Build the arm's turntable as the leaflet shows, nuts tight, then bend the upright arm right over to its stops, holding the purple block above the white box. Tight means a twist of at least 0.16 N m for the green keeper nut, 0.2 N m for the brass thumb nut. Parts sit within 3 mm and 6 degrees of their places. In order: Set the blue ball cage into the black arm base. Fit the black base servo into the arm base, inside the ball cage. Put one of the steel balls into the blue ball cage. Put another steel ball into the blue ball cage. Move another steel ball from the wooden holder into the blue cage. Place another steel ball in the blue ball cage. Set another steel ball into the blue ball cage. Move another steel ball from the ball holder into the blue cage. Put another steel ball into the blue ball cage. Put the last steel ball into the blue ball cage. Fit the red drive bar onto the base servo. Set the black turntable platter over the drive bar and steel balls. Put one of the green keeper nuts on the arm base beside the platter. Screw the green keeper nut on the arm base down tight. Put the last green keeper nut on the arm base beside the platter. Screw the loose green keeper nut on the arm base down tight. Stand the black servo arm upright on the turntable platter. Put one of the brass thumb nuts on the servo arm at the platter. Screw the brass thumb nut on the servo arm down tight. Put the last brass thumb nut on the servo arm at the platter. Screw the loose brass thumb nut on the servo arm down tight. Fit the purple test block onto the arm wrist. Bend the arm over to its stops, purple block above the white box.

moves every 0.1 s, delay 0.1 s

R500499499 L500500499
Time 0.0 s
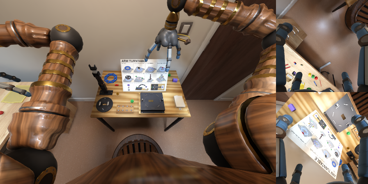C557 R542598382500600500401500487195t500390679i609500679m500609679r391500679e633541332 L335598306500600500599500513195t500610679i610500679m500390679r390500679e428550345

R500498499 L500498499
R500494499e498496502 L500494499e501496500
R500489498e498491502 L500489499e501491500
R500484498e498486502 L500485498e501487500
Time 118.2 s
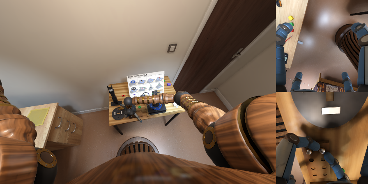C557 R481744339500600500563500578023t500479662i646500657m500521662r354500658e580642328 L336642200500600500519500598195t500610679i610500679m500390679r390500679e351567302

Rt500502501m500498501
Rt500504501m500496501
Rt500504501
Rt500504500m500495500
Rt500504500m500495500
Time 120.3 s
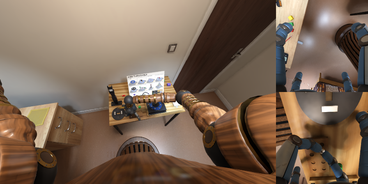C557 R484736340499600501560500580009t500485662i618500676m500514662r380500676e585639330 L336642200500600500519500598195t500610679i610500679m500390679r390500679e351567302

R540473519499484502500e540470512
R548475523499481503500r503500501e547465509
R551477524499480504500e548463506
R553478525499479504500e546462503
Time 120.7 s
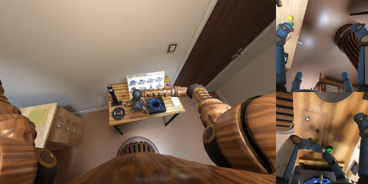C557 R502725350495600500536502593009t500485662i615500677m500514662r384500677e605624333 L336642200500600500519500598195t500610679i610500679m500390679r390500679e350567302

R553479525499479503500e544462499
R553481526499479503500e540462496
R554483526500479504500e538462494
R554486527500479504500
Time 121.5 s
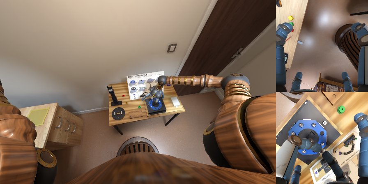C557 R546716372485599494474501597009t500485662i615500677m500514662r385500677e635598326 L335642200500600500519500598195t500610679i610500679m500390679r390500679e350567302

R524522511501491501500
R512528505501495500500
R505530502
R501525499e491515501
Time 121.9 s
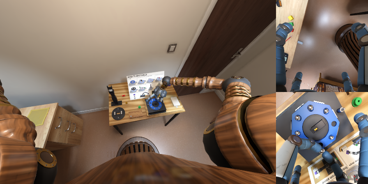C557 R552726375484598494466500594009t500485662i615500677m500514662r385500677e635601324 L335642200500600500519500598195t500610679i610500679m500390679r390500679e350567301

R501516499e493509502
R500507499e496505501
R501502499e498502501
hold
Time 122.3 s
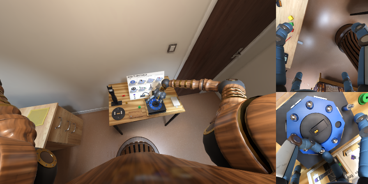C557 R553732375484599494466500594009t500485662i615500677m500514662r385500677e633606324 L335642200500600500519500598195t500610679i610500679m500390679r390500679e350567301

hold
R500499499500499501500t500504497m500494497
Rt500501499m500498499
R501500499500500500500t500499500m500501500
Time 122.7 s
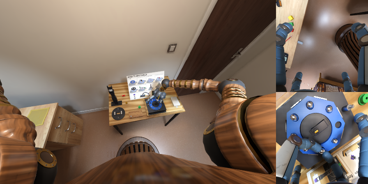C557 R552732375483598494465500594010t500485662i615500677m500515662r385500677e633606324 L335642200500600500519500598195t500610679i610500679m500390679r390500679e350567301

Rt500499500
Rt500498500m500502499
Rt500498499m500502499
Rt500495500i514500493m500505500r486500493
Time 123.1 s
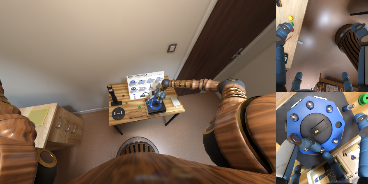C557 R553732375484598494465500594013t500483662i615500677m500516662r385500677e633606324 L335642200500600500519500598195t500610679i610500679m500390679r390500679e350567301

Rt500496501i517500491m500505501r483500491
Rt500497501i517500490r483500490
Ri516500489m500502501r484500489
R501498499i513500490r487500490
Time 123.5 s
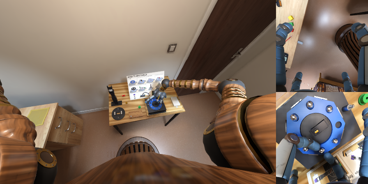C557 R553732375484598494465500594023t500479662i635500666m500521662r365500666e633606324 L335642200500600500519500598195t500610679i610500679m500390679r390500679e350567301

R501493499
R500487499i505500496r495500496
R499480499
R496476497500499500500i502500499r498500499
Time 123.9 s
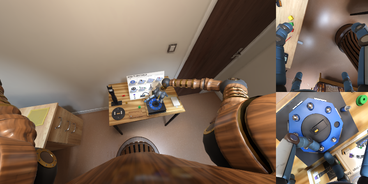C557 R552727375484598494465500594023t500479663i645500658m500521663r355500658e635603324 L335642200500600500519500598195t500610679i610500679m500390679r390500679e350567301

R485479489501495499500e498488508
R472484480502491499500e491490514
R460489473502489498500i501500499r499500499e483496518
R453493469503487497500e476500522
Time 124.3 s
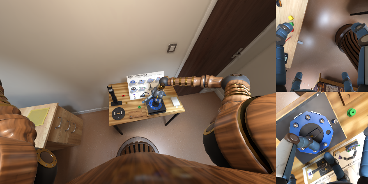C557 R544720369486599495457498590023t500479663i644500659m500521663r356500659e634599327 L335642200500600500519500598195t500610679i610500679m500390679r390500679e350567302

R450495467503485497500e469505524
R450497466503485498500e465507524
R450498466502486498500e460509524
R450500466502486497500e455511524
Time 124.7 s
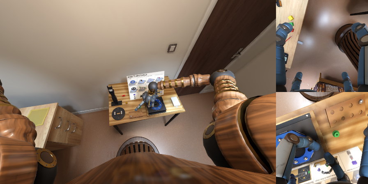C557 R522718355491600497438497578023t500479663i644500659m500521663r356500659e622601336 L335642200500600500519500598195t500610679i610500679m500390679r390500679e350567301

R450502466502485497500e450513523
R450504467502485498500e447513520
R451509467502486498500e444515516
R454513469502487497500e442517512
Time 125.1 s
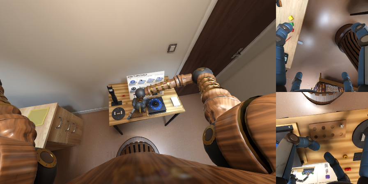C557 R497721339496600499421498561023t500479663i644500659m500521663r356500659e594608348 L336642200500600500519500598195t500610679i610500679m500390679r390500679e351567301

R461520473501489498500e448519506
R470524479501491499500
R483524487501494500500
R493521494
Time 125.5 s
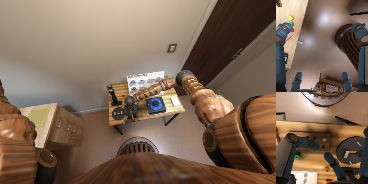C557 R484731330500600500413500549023t500479663i644500659m500521663r356500659e577615349 L336642200500600500519500598195t500610679i610500679m500390679r390500679e351567302

R499512498
R501503499500500500500
hold
hold
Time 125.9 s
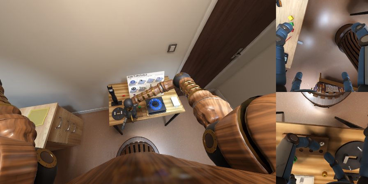C557 R483734330500600500413500549023t500479663i644500659m500521663r356500659e575617348 L336642200500600500519500598195t500610679i610500679m500390679r390500679e351567302

R501511500
R501522500
R501524499e493511495
R501519499e493508496
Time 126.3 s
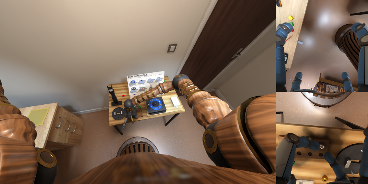C557 R483740330500600500413500549023t500479663i644500659m500521663r356500659e574620347 L336642200500600500519500598195t500610679i610500679m500390679r390500679e351567302

R500510500
hold
R501500499
Rm500501501
Rt500502501m500498501
Rt500504501m500496501
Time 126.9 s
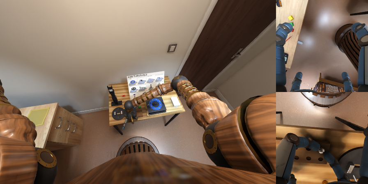C557 R483744330500600500413500549023t500479662i644500659m500521662r356500659e572622346 L336642200500600500519500598195t500610679i610500679m500390679r390500679e351567302

Rt500504500m500495500
Rt500505500m500495500
Rt500505500m500495500
Rt500502500m500499500
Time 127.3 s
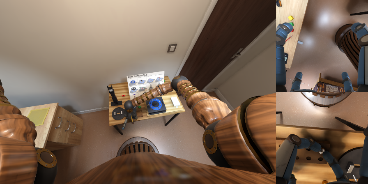C557 R483744330500600500413500549013t500484662i644500659m500516662r356500659e572622346 L336642200500600500519500598195t500610679i610500679m500390679r390500679e351567302

Rt500501498i501500499m500497497r499500499
Rt500503496i497500502m500493494r503500502
Rt500505496i493500506m500490493r507500506
Ri491500507m500491495r509500507
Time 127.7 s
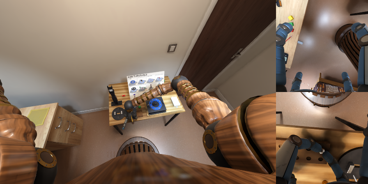C557 R483744330500600500413500549010t500485662i640500663m500515661r360500662e572622345 L336642200500600500519500598195t500610679i610500679m500390679r390500679e351567302

Ri493500505m500492495r507500505
Ri494500504r506500504
Ri494500504r506500504
R501499499i493500504r507500504
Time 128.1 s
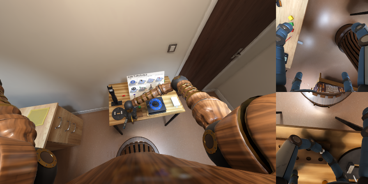C557 R483744330500600500413500549009t500485662i631500670m500514662r369500670e572622345 L336642200500600500519500598195t500610679i610500679m500390679r390500679e351567302

R501494499
R502487500i495500503r505500503
R505481502i495500503r505500503
R509477505500502500500
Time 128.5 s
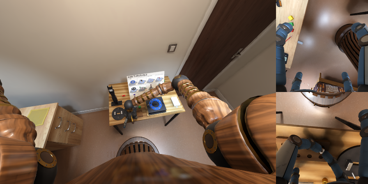C557 R483740330500600500413500549009t500485662i624500673m500514662r376500673e573621346 L336642200500600500519500598195t500610679i610500679m500390679r390500679e351567302

R520475512501504500500e520482507
R532475519501506499500e530478506
R541476525501508498500e537477503
R545478527501508498500e539477500
